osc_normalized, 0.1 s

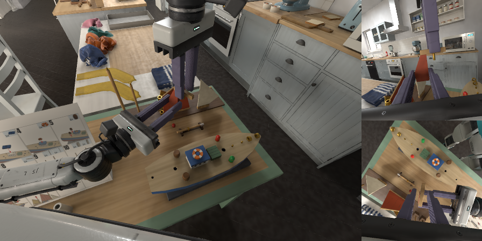R 456 54 318, 0 0 -100, -86 51 0, 30. L 467 92 254, 85 -52 1, -52 -85 -1, 36. Base. Head 9 51. Camera 145 12 572, 62 10 -77, 16 -99 0

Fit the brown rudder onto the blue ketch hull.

[0.000, 0.000, 0.000, 0.000, 0.000, 0.000, 0.69, 0.000, 0.000, 0.000, 0.000, 0.000, 0.000, 0.49, 0.000, 0.000, 0.000, 0.000, 0.000]
